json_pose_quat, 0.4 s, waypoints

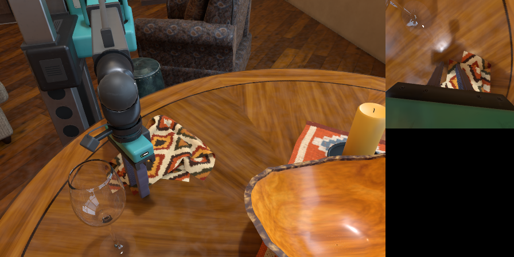R 110 -805 18, -1 1 -100, -46 89 2, 38. Camera 171 -1328 580, 12 78 -62, 98 -19 -5
{"arm": {"position": [0.110, -0.805, 0.018], "rotation": [0.005, 0.239, -0.971, -0.008], "gripper": 0.038}}

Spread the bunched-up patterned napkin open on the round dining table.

{"arm": {"position": [0.109, -0.805, 0.013]}}
